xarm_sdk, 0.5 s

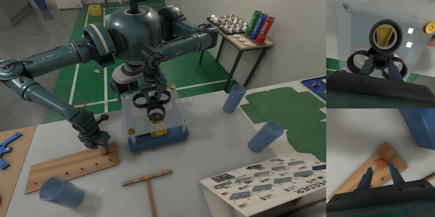R 315 -427 58, 0 0 -100, 77 63 0, 46. L 343 -140 212, 0 0 -100, -42 -91 0, 40. Base. Camera 730 -407 693, -50 42 -76, 64 77 1
right.set_servo_cartesian([314.6, -427.3, 57.6, -179.8, 0.0, 129.3])
right.set_gripper_position(359)
left.set_servo_cartesian([342.7, -140.1, 211.9, 179.9, -0.2, -25.1])
left.set_gripper_position(311)
base.move(0.0, 0.0, 0.0)

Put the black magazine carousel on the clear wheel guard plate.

right.set_servo_cartesian([314.6, -427.2, 57.6, -179.8, 0.0, 129.3])
left.set_servo_cartesian([343.4, -139.5, 192.3, 180.1, -0.3, -25.1])
left.set_gripper_position(234)
base.move(0.1, 0.0, 0.0)
